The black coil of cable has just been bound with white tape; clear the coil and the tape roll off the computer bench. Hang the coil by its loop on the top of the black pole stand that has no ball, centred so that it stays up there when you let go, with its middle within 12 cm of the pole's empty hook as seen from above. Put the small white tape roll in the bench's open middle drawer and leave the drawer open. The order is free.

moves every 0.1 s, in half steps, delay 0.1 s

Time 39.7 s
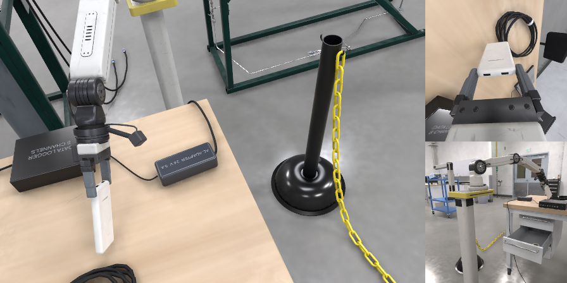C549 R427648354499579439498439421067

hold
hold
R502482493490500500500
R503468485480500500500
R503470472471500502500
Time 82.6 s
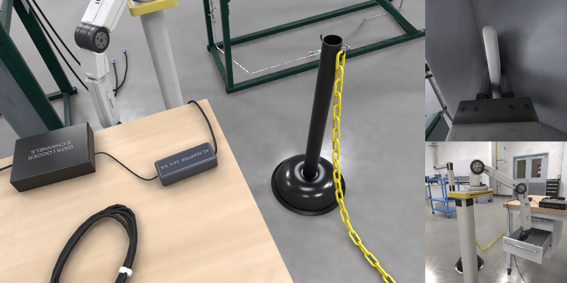C549 R420761457561576476421558480016

R499500498500500500515
hold
hold
hold
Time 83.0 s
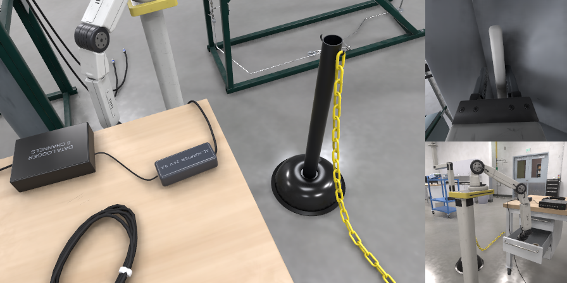C549 R420761456561576476421557480031

R498500501500500500515
R496498501
R492500499500500500514
R489502499
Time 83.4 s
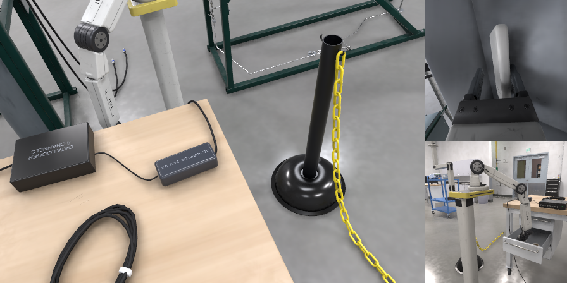C549 R420760456561576476421558480056

R488502497500500500508
R486500496
R486500496
R485502497
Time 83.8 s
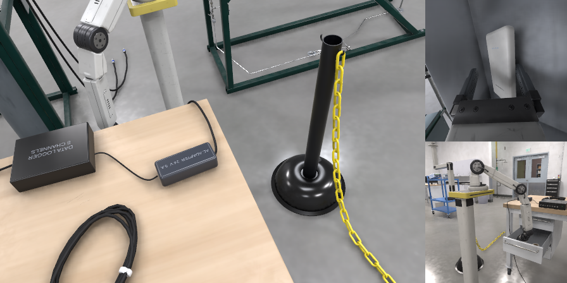C549 R417761456561576476421558480068

R485502497
R486502498
R489502499
R489502496
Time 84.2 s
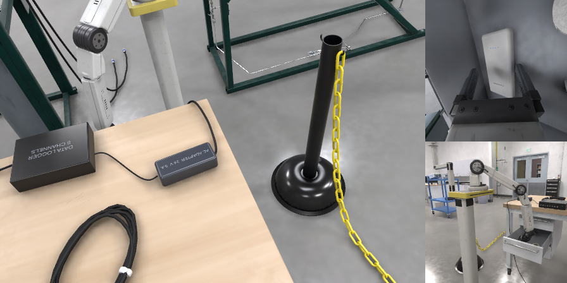C549 R414761455561576476421558480068

R488500494
R488498497
R489492499
R487482500
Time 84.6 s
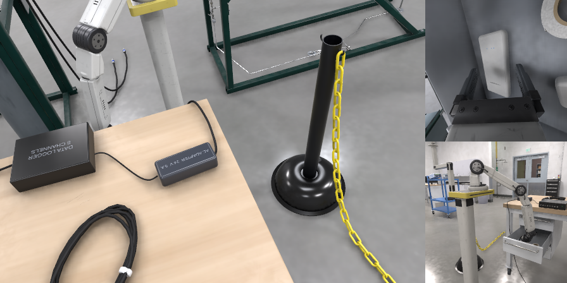C549 R411761455561576476421558480068

R488474501
R491470505
R497474505
hold
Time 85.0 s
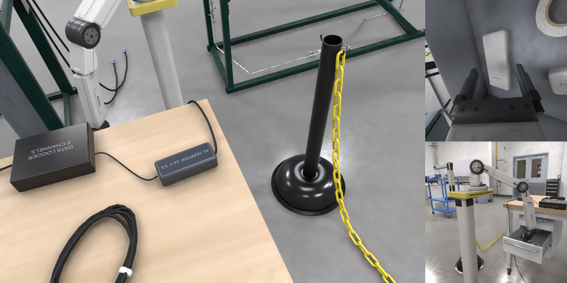C549 R409756455561576476421557480068

hold
R500500500
hold
R498496501500498500495
R491474502500494503500
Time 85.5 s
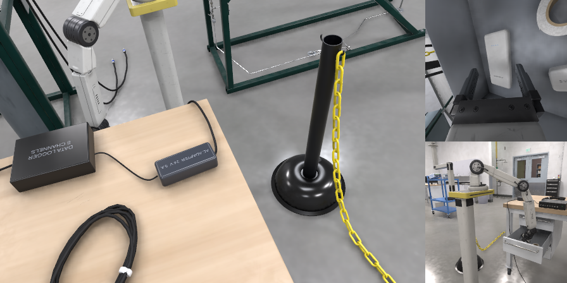C549 R409755455561576476421557480067

R482444504498490504492
R474416505495486507500
R472400509495484507492
R469396512495482509500
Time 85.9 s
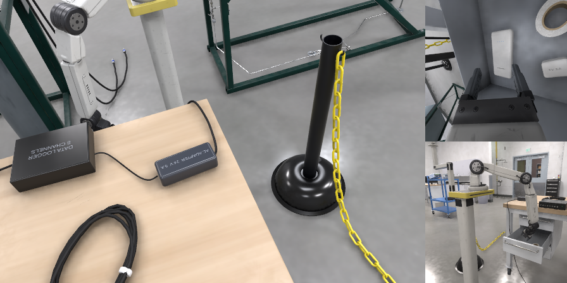C549 R405741456560578479420554472047

R468396515495482509492
R468398515493484511500
R471398512493484511492
R475396507494484512500
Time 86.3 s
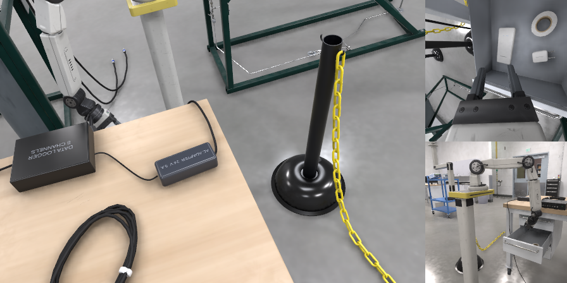C549 R398719459556581482421546460031

R479394499496484514492
R483396491497486515500
R485396481495486517492
R489396470496486518500
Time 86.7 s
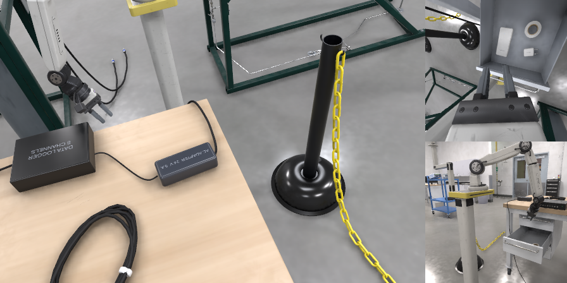C549 R394697459548586485421536450015

R495396461496486518494
R500404449496486521500
R506412439496486524492
R510422429496486524500
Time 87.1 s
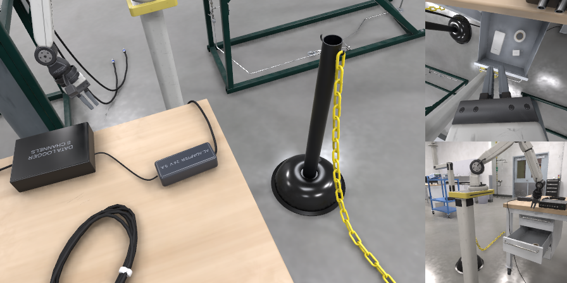C549 R393675450536592487423522441000

R514428420496486524500
R519438414494488525500
R520450408491488525500
R524462405489488524500
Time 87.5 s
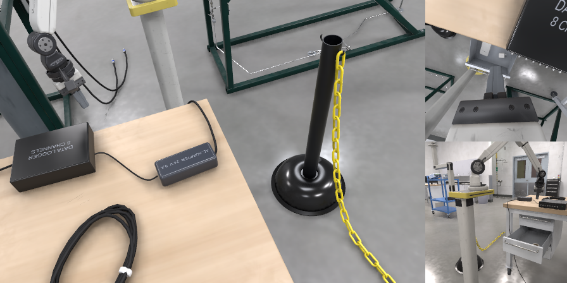C549 R396661432520597486426505433000

R531472400486490524500
R535478396484492522500
R538486394482492519500
R537494392478492517500
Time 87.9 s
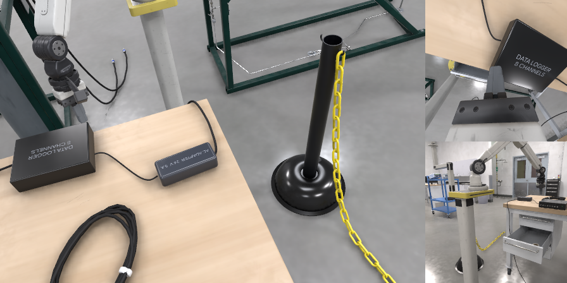C549 R402655411505597477432486428000

R536500393474494515500
R537504392471494512500
R540504392469492512500
R543502393466490509500
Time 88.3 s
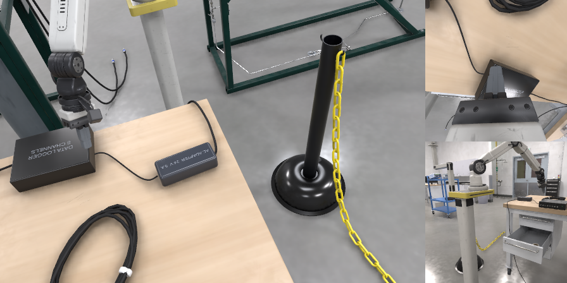C549 R410656388496591459438466429000

R544502394464490506500
R545504401462492504500
R544508410462492504500
R535524419467492503500
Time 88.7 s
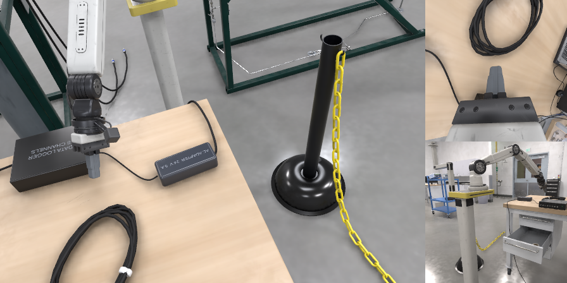C549 R420656366496577436445445437000

R526540429472494504500
R513550449483496501500
R504548469493498501500
R499532486
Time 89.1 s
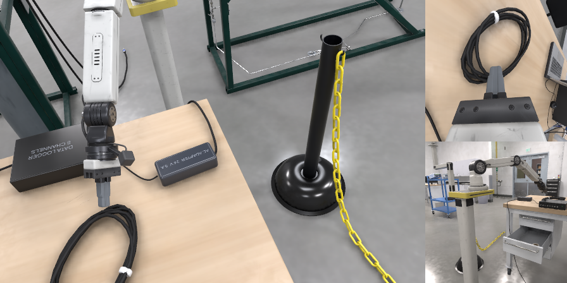C549 R425665352498566425448435445000

hold
hold
hold
R498524494
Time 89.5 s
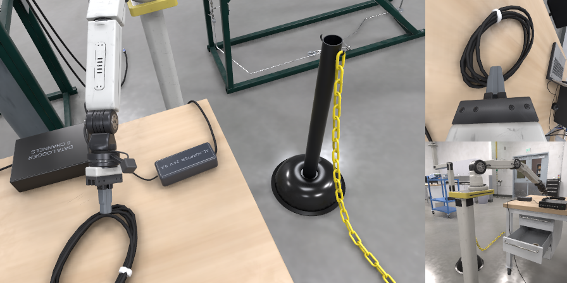C549 R425667351497566425448435445000

R496548488
R491554492505498503500
R487542500512494509500
R482526519518488514500
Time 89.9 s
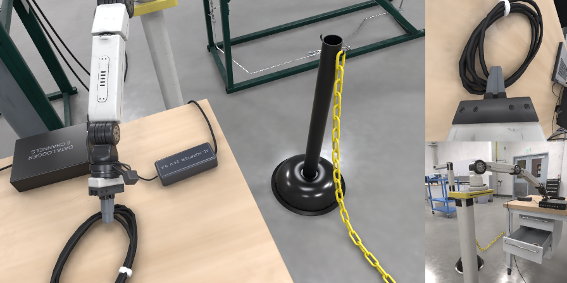C549 R424675349497567426450435443000

R477524541525486516500
R477524551530484515500
R477522551530484515500
R474520554530482515500
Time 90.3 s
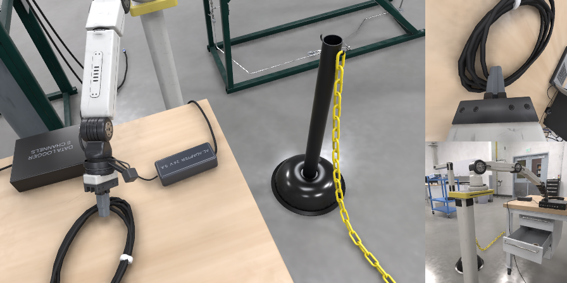C549 R420676356497577437464440429000

R472518555531482514500
R470516556533482512500
R470514556531480511500
R472512555529480511500
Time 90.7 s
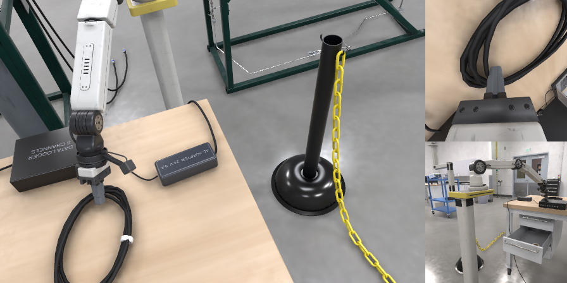C549 R415677365496588453480453414000

R474510551527480509500
R476508544525484506500
R480504536520488502500
R490478523511492501500
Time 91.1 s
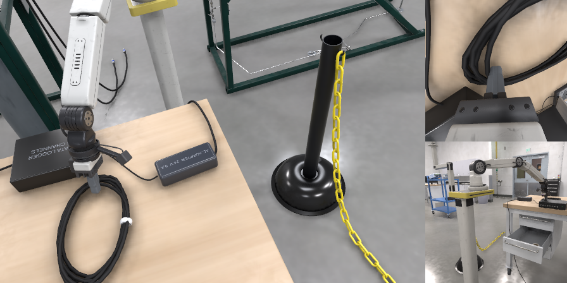C549 R410677374496595468494468406000

R503450513508496501540
R513444520514496499540
R518460536525494496540
R515478539526494495540
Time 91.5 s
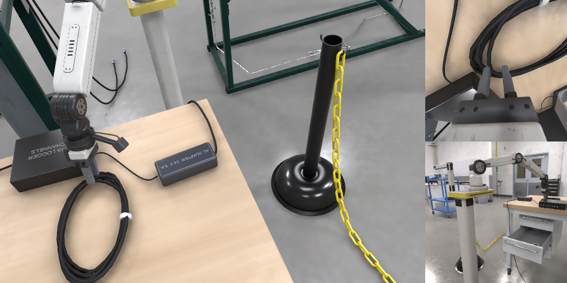C549 R411669379498597477498477403032

R511488530520496497528
R505496516512498499500
R502498506
hold
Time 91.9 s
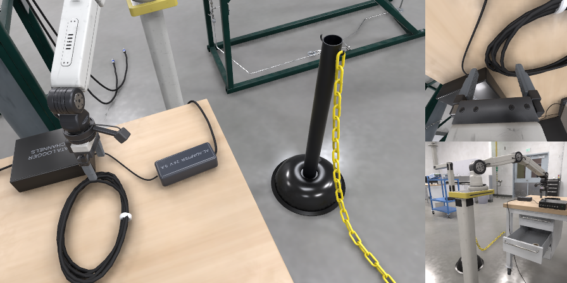C549 R413666384500599489500489401068

hold
hold
R493514501500492500500
R487528500500484500500
R487538500500484500500
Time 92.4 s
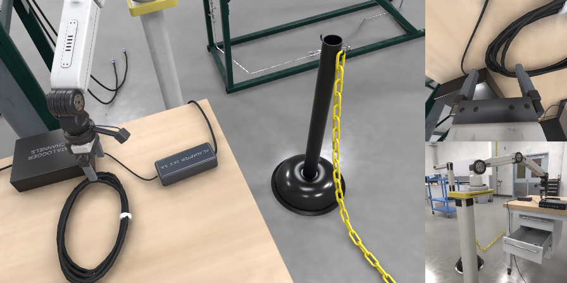C549 R412668384501599490504489401068

R493540501500486500500
R497544500
R498542497
R500526497
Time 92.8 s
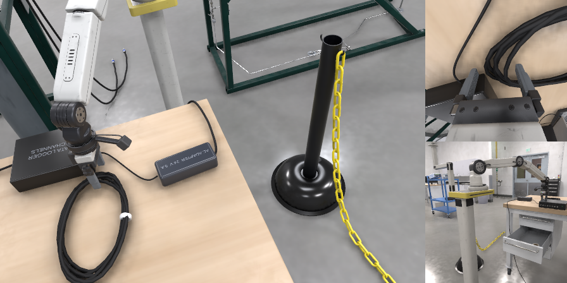C549 R411677384502599490512490401068

R500510500
hold
R500500500500500500460
R500500500500500500460
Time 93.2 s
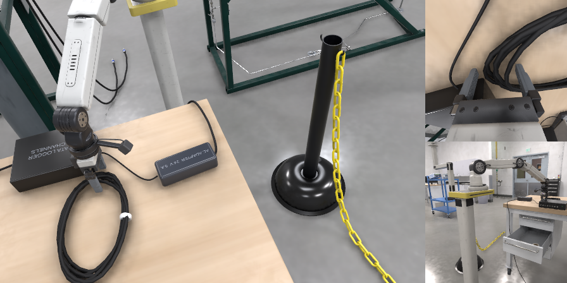C549 R410679384502599490511490401068

R500500500500500500460
R500500500500500500460
R500496497498500501490
R502480499498498501490
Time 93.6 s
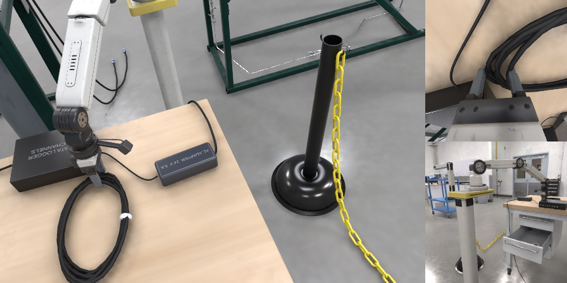C549 R410679384502600490511490401041

R502458499497498500490
R499438498
R497432500
R497438500
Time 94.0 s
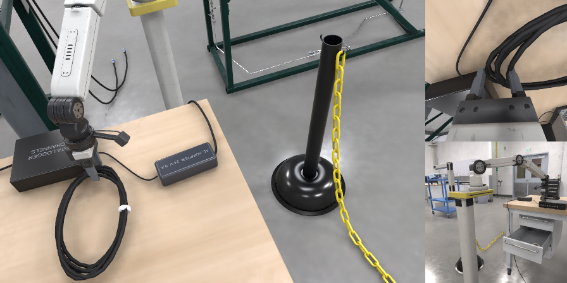C549 R410671385501600491512491401040

R499452498497500500500
R500472497
hold
hold
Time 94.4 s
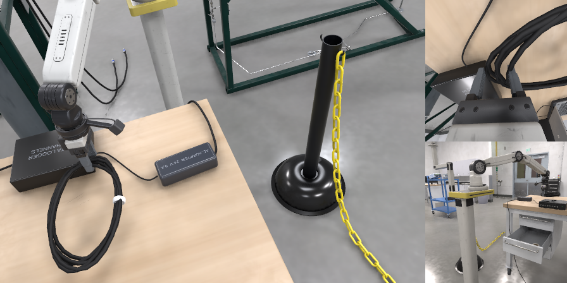C549 R410663385501600491512491401040

R499498498494500499500
hold
hold
hold
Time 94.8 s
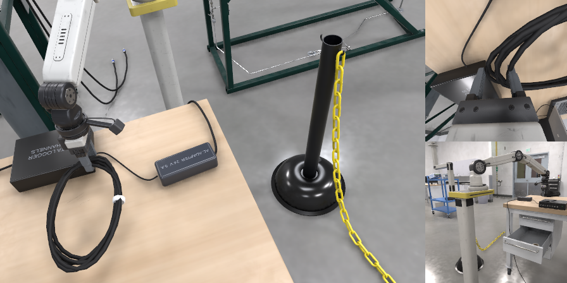C549 R410663385501600490512490401040

hold
hold
R502498496
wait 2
R499496498494500499500
hold
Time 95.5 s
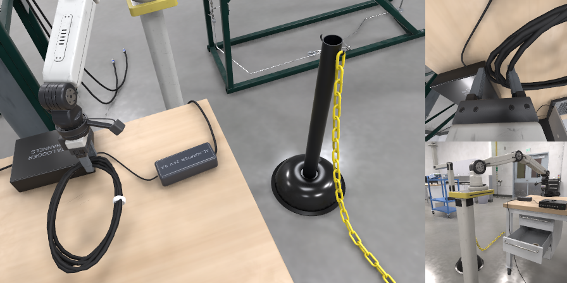C549 R410663384501600490512490401040

hold
R511472501
R526450507494496502500
R552458518490490503500
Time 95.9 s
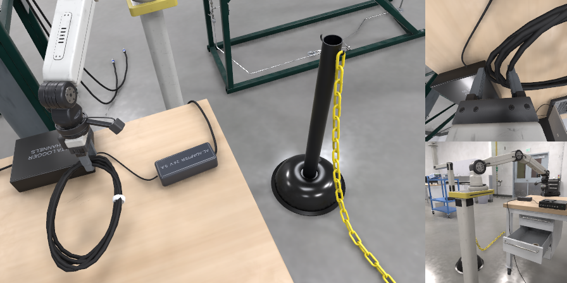C549 R411661385502599490512490401040

R576486532488486504500
R589504542485484504500
R593512547484482502500
R590512554483482501500
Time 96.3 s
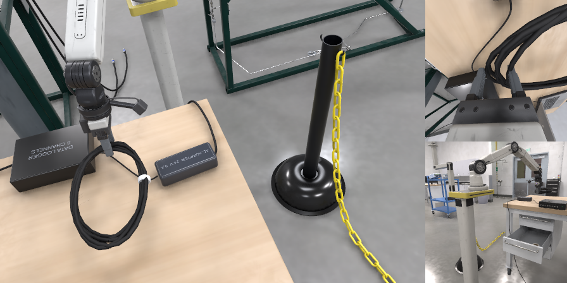C549 R425657391500598482521483404040

R585508560482484499500
R583504564480486498500
R583504567480484498500
R580504569481484495500
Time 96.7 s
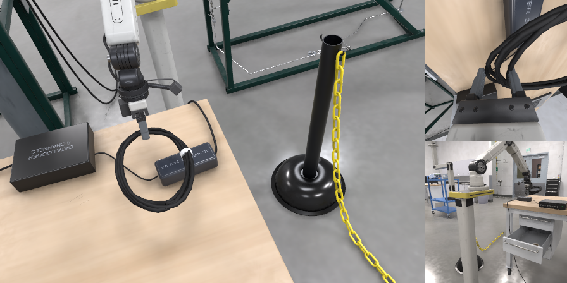C549 R444659404502596471533472410040

R580506572479486493500
R581508574480486490500
R586512574480484490500
R585516573483484491500
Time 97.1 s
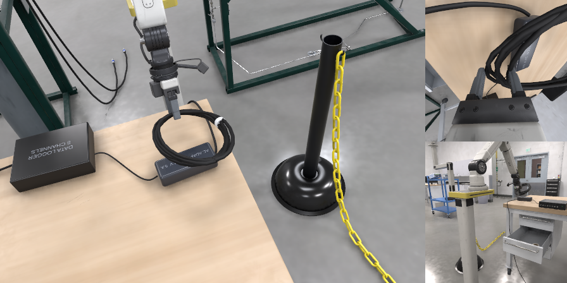C549 R461661419510590458542458419040

R584518571484482490500
R583520570484482490500
R580524572485482487500
R578526576486480486500
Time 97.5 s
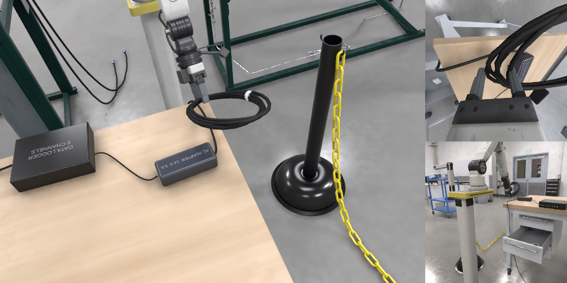C549 R479665434522584450548446431040

R579522581486480486500
R576524580486480486500
R573532580488478484500
R571538581489478483500
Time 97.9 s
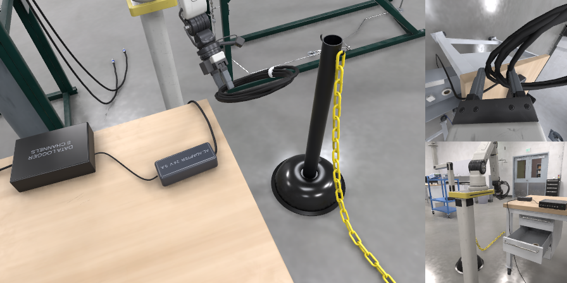C549 R495671451537576447552435444040

R574540584491478482500
R574540582491478482500
R573540580491478482500
R569538578490478480500
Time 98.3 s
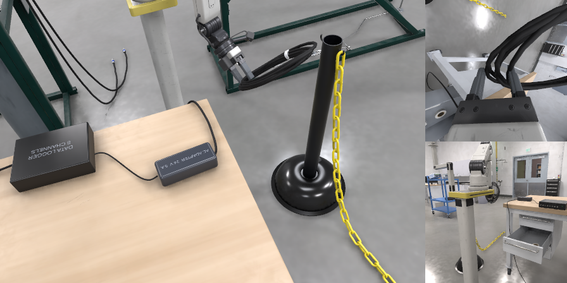C549 R511680469554567449552426457040

R566538578490476480500
R562536579490476480500
R563534580490476477500
R563534583489476476500
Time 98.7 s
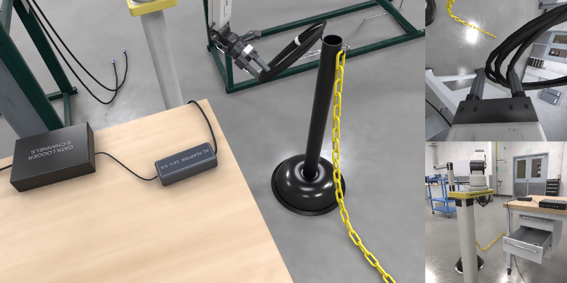C549 R525688485571555456547417471040

R565536586489476476500
R565536589489476476500
R564536587489478476500
R561538577490480477500
